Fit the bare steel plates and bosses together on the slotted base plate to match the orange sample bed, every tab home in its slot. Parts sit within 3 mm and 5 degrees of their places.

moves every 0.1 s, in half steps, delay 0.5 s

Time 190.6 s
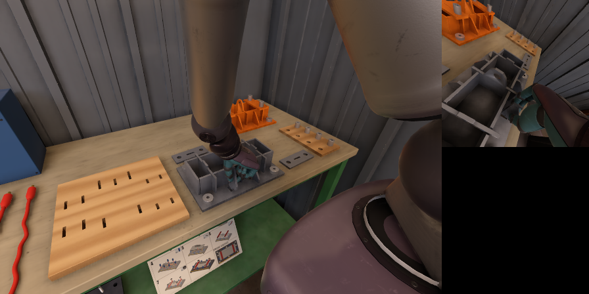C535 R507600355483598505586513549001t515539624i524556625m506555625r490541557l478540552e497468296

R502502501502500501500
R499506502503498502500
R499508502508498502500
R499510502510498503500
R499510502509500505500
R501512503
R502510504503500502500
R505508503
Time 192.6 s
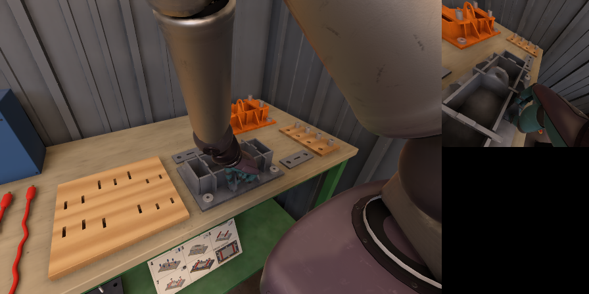C535 R507604356484598513586508551001t515538624i524555625m506555625r489543556l478541551e490475291

R495508504491500492500
R496508502490500497500
R498506503493500500500
R499504502495500501500
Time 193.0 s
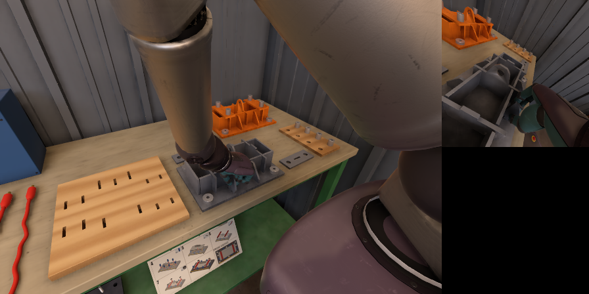C535 R506604355498599515586494550001t515539624i524555625m506555625r489543556l478541551e486479288

hold
hold
hold
R503498499t499512495i499496498m500494497
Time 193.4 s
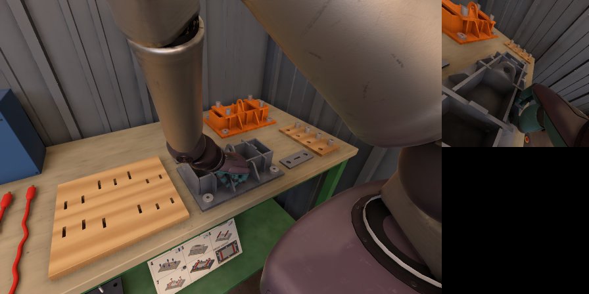C535 R505605356505599509586491551001t515539624i524555625m506555625r489543556l478541551e486480292

hold
hold
hold
R503500499t499509497i499496499m500495498
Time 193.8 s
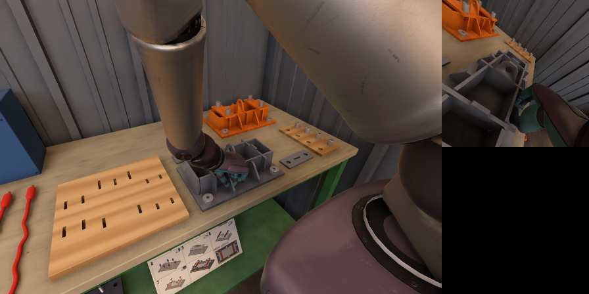C535 R505606356504600507586493551001t515539624i524555625m506555624r489543556l478541551e486479294

R501502498t500504499i500499500m500498499
Rt500499500i500501500m500501500
R501496498t500497500i500503500m500503500
R503482499t500496500i500504500m500504500
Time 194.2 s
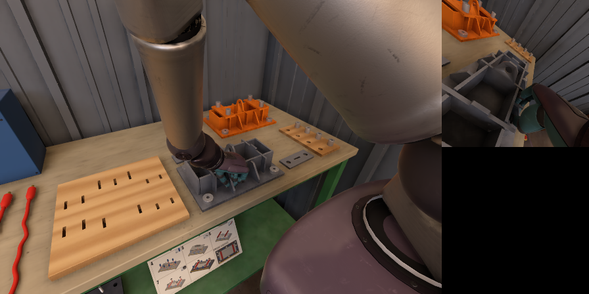C535 R505606356504600507586493551001t515539623i524556625m506555624r489543556l478541551e486479294

R503464499
R503438499t500497500m500503500r500499502l500500502
R502420501t500493500i500505500m500506500r500498504
R501416503500496500500t500482500i500517500m500518500r500499503l501498505
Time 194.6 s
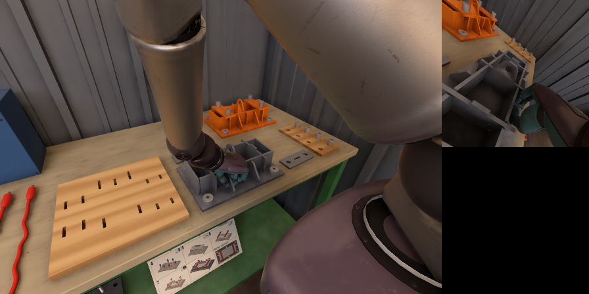C535 R505606356504600507586493551004t515538624i524557625m506556625r489543556l478541551e486479294

R498426508500492500500t500479501i500521501m500520501r500499506l500499503
R489440515499482502500l501498504
R482450527497474501500i500507500r500499505
R473462535497462501500m500502500r500500502l501499503
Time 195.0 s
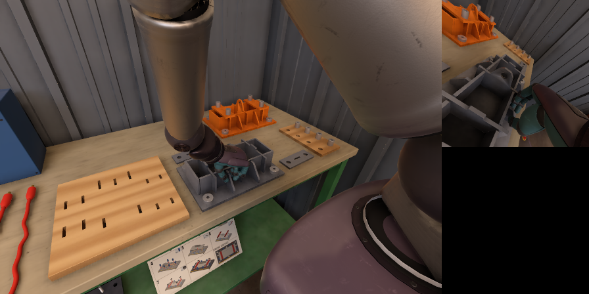C535 R505599356504600507586493551012t515534624i524561625m506561625r490542557l478541552e490475293

R467474545497454501500r500500502
R460486553496444502500
R455494562496438502500
R451504564496432502500
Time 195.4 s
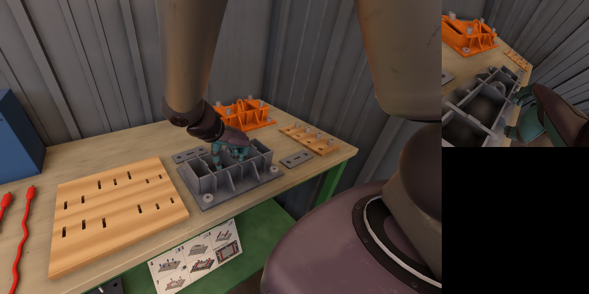C535 R503586358503600507582494557053t514513625i524581626m506581626r490540563l478539557e499465289

R450512566496430502500e502508545
R449518568495428501500e500512556
R448522569495428501500e500516564
R448526569495428501500e501522574
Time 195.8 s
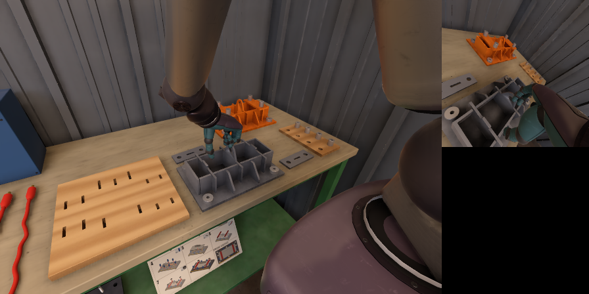C535 R497582366501600505562496578056t514511625i524582625m506582626r490540566l479539559e503462290

R448532567496428500500e509524588
R450538566496430500500
R451544564496432500500
R457548558497440501500
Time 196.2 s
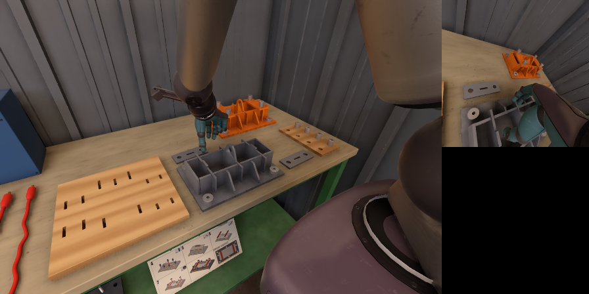C535 R487584378499600501524499597056t514511625i524582625m506582626r490540566l479539559e504463298

R462552550497448501500
R471556539499460502500
R479558529499470502500
R486552517499482502500
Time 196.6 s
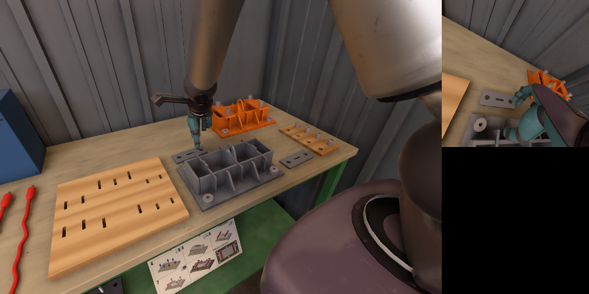C535 R478590390501600498480503598056t514511625i524582625m506582626r490540566l479539559e506466313

R493542508499490502500
R498524503
hold
R503502499
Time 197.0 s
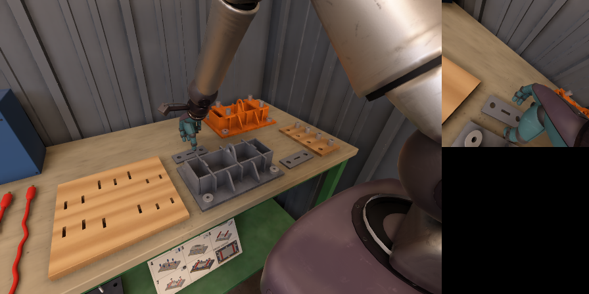C535 R471600399502600497452504588056t514511625i524582625m506582626r490540566l479539559e513474333

hold
hold
hold
Rt500498500i499504501m499495498
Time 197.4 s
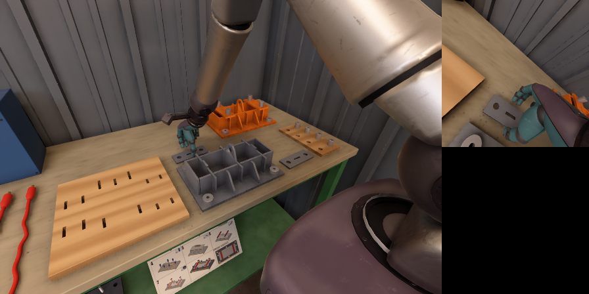C535 R470607401502600496446505584056t514511625i524582625m506582626r490540566l479539559e511481338

Rt501490501i497511501m498482489
Rt500482500i494518500m499468472
Rt501481498i494518497m501469459
Rt500487497i494511497m502484465
Ri497504498m501494479
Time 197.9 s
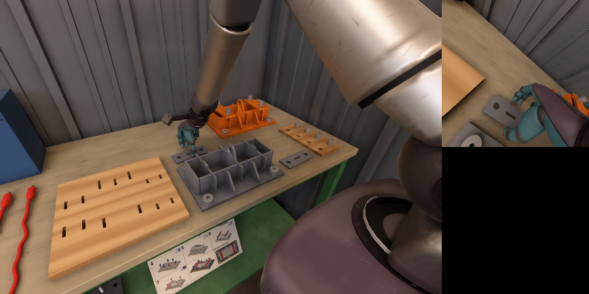C535 R470607401502600496446504584056t514511625i524582625m506582626r490540566l479539559e511481338

Rm500499491
hold
hold
hold
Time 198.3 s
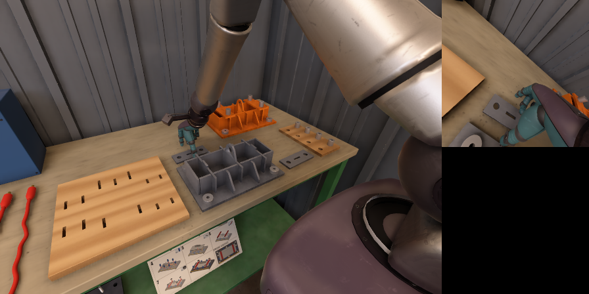C535 R470607401502600496446504584066t515494625i518601625m505549596r490540566l479539559e511481338

hold
hold
R497502510t500515501i500491500
R491506520t501517499i500489500
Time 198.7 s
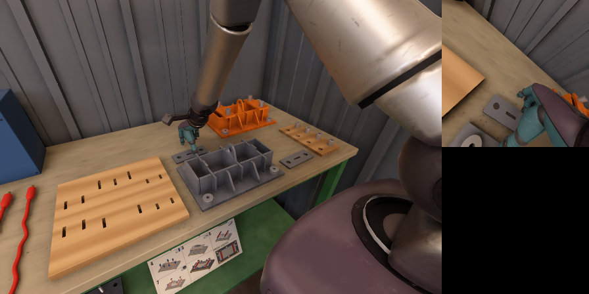C535 R470607401502600496446504584069t515488623i515601625m506544574r490540566l479539559e511481338

R486514531t500516496i500490499
R485520533t500510491i500490488
R490526525t500504494i500495492
R495526516t500503493i500497492
R499522506t500503498i500499501
R499516502t500507497i500494500m500500498r500500498l500501499
R498512503t500501499i500499497m500499500r501500500l500501500
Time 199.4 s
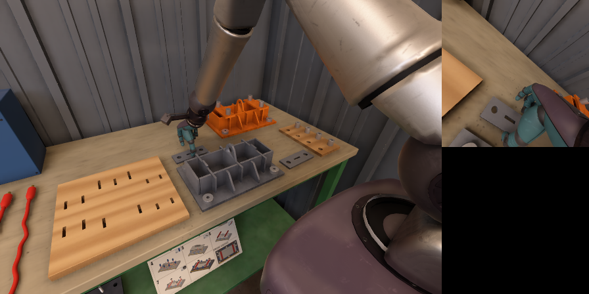C535 R468608404502600496446505584047t516505622i515590625m506544574r490540566l479539559e514483342

R493512512m500500501r500500501
R493508517m500500501r500500501
R493504517t501497501e519518520
R492504518e517518519
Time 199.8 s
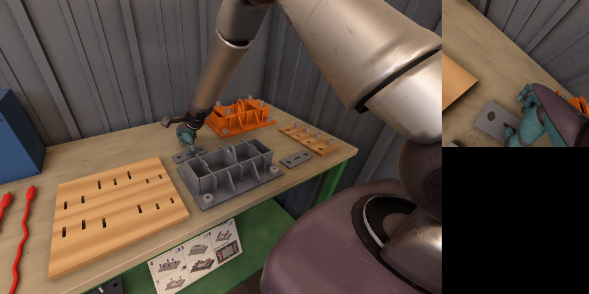C535 R467612407502600496446505584038t515510613i515583616m506544574r490540566l479539559e515488346

R490504517e515518518
R495500513e507512511
R498494503t499502500e503500502
R505482496e499484490
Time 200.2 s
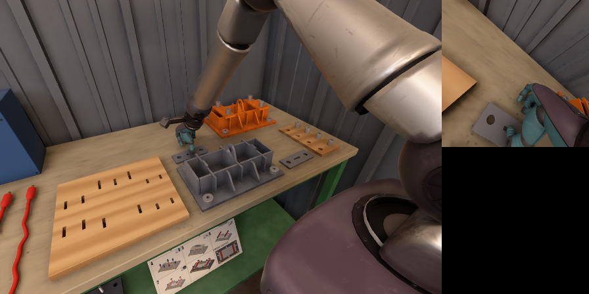C535 R465613409502600496446505584036t515511612i515582613m506544574r490540566l478540559e517490349

R509472484e495472481
R517470471e482460467
R524480458e464458454
R522490457e451466449
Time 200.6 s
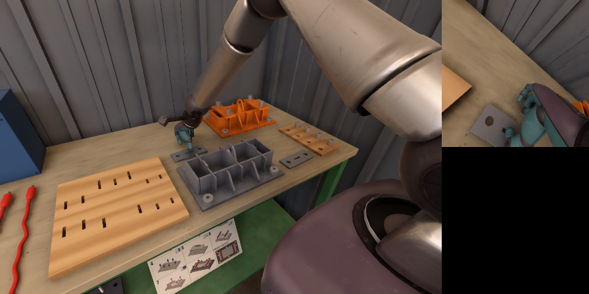C535 R464613411502600495446505584038t516510612i515582613m506544574r490540566l478540559e521493353

R521494464e452478451
hold
R509498489
hold
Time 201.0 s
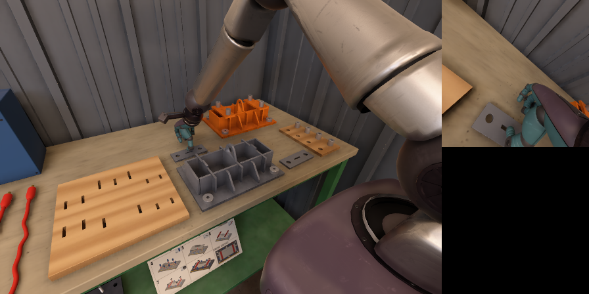C535 R465610409502600496446504584036t515511612i515582613m506544574r490540566l478540559e520488350

R504500498
hold
R503502499500502500500
R501512498
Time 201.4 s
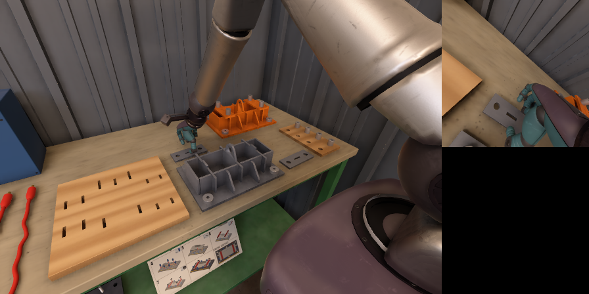C535 R468608403502600496446504584036t515511612i515582613m506544574r490540566l478540559e512483341

R501526498500504500500
R501534498
R501532498t501504495i501495494
R503524499t501507499i501493499m500500499r500500499e462526485
R502518501t501503497i500496496m500500501r500499500e470522487
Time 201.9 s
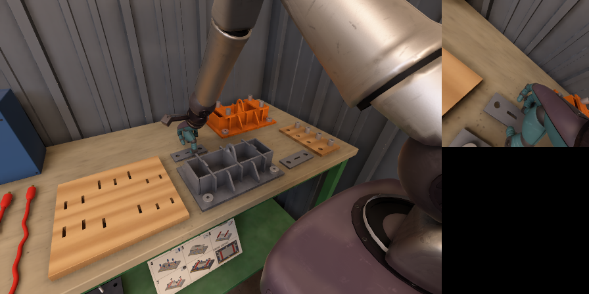C535 R468609403502600496447504584036t515512612i515582613m506544574r490540566l478540559e512483340

R503512499t501503497i500501499m500500501r500500501e479518492
R504516498t500508499i500493498m500500499r500500499l501500499e487516499
Rt501518498i502484497m500500497r500500497l501500498e493510500
Rt502525495i504477493m500500497l501500497
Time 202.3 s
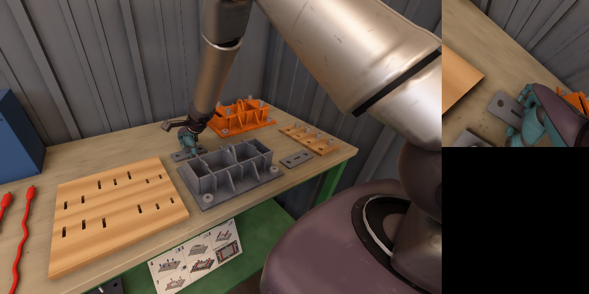C535 R468614403502600496448505585034t515513611i516581611m506544574r490540566l478540559e505488338

Rm500500497r500500497
Rt502525491i504477490m500500497r500500497l500500498
Rm500500497r500500497l500500498
Rm500500497r500500497l500500498
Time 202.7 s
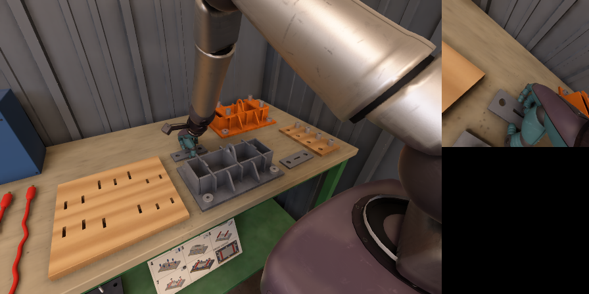C535 R468616403502600496448504585029t516516608i516577607m506544574r490540566l479540559e501490336

hold
Rm500500497r500501497l500501498
hold
R505508496m500500497l500501498
R505494496
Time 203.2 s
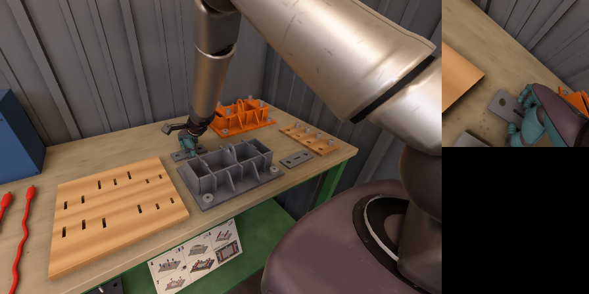C535 R468616403501600497448504585028t516517608i516576607m506544569r490540561l479540555e500490336

R505478496m500501498r500501499l500501499
R506452494498498499500
R505426491500494500500
R510414487502486501500t502525490r499501499l500500499
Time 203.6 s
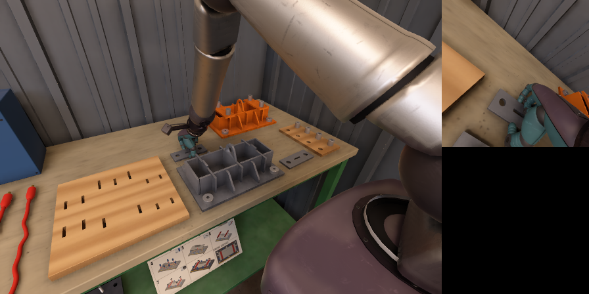C535 R468616403501600497448504585028t516517608i516576607m506544566r490540558l478541553e500491336

R515416478502476501500
R519428467502464501500
R524438458501452503500
R528450447501440503500
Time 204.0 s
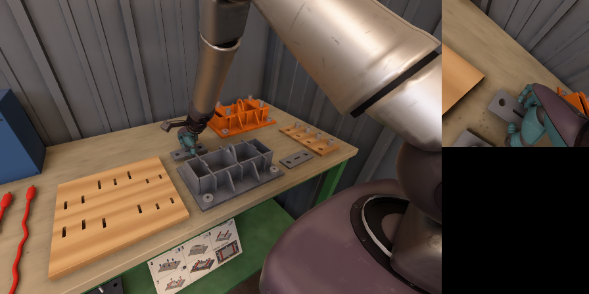C535 R468612403502600496448505585028t516518609i516576608m506545563r490541557l478542551e505487338

R531460442501434505500
R532468437501428505500
R533476436501424505500
R534482434499424506500
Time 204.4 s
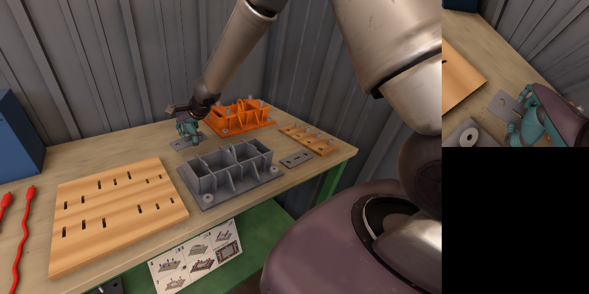C535 R471598399503600497435504576027t517518609i516576608m506545563r490542556l478542551e528477345

R534486434499424506500e643648525
R534490434498422508500e609644515
R534494434498422508500e579628507
R533500431496422507500e551610504
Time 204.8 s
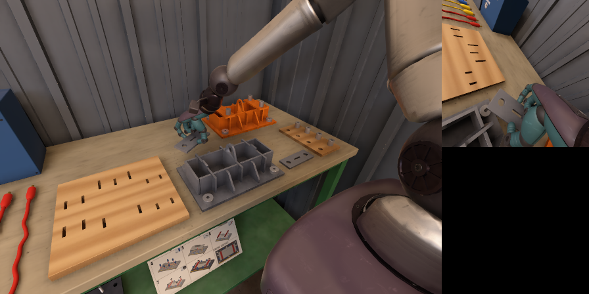C535 R476592389502600499410503544027t517518609i516576608m506545563r490542556l478542551e561482354

R532506433497426505500e528594504
R526512443496438502500
R518516457496454502500
R508514474497474501500
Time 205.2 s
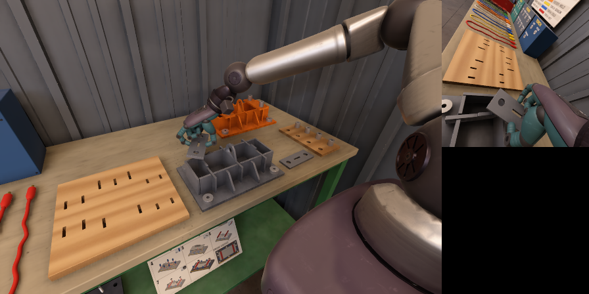C535 R482590378500600500400500498027t517518609i516576608m506545563r490542556l478542551e588505359

R504508486497488501500
R501500494
R500498496t500525488r500501500
hold
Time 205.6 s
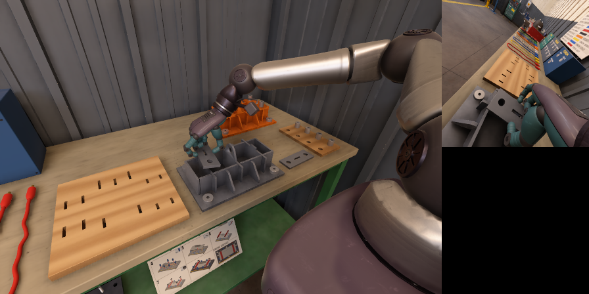C535 R487591368497600499409497458027t517518609i516576608m506545563r490542556l478542551e595522359

hold
hold
R499498497
R498498496
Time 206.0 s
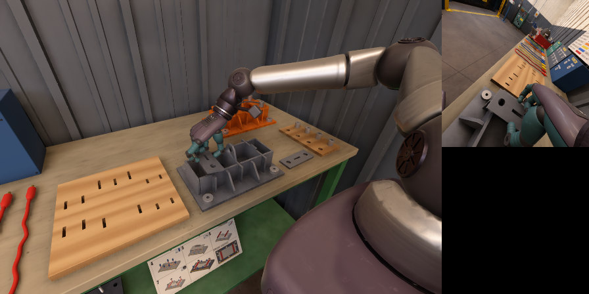C535 R488593366497600497413496451027t517518609i516576608m506545563r490542556l478542551e595525360

hold
hold
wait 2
R502500497500496500500
R503506495500494500500
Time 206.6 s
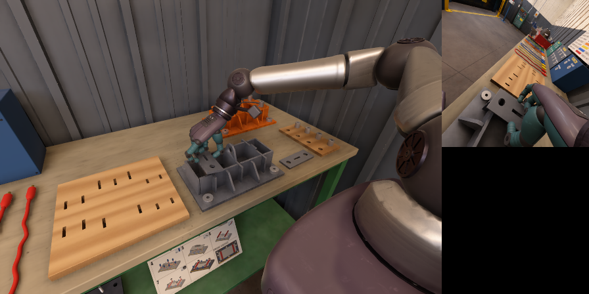C535 R488593365497600497413496451027t517518609i516576608m506545563r490543556l478542551e595525360

R500510496500494500500
R500510496
R501510498
R501508498
Rt499524488
R499500497
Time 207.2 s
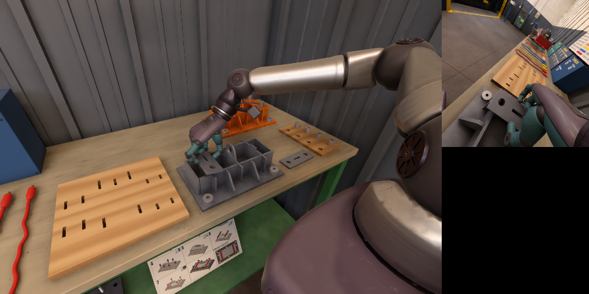C535 R488594365497600497414496449027t517518609i516576608m506545563r490543556l478542551e594526360

R498500496
hold
R498500496
R498500496
